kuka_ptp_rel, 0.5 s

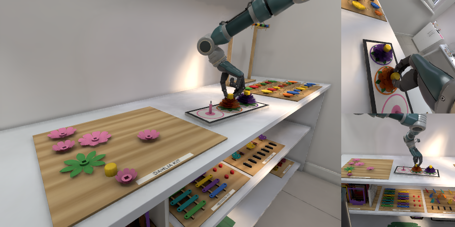R joints 24 73 -51 75 64 -95 156, 309 -577 79, 0 0 -100, -90 -44 0, 19, tips 14 28 124, 24 61 125, 6 62 125, -10 42 58, -22 41 53. Torso joints 812. Base. Camera 100 158 261, 54 -77 -35, -82 -57 -2

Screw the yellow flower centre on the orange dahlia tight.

PTP_REL {A1 1.53, A2 -3.48, A3 3.74, A4 -9.59, A5 6.43, A6 -4.74, A7 9.22}
GRIP(4.0)
SET_thumb({thumb_x -0.7, thumb_y 1.3, thumb_z -0.2})
SET_ring({ring_x 0.1, ring_y 0.9, ring_z -0.9})
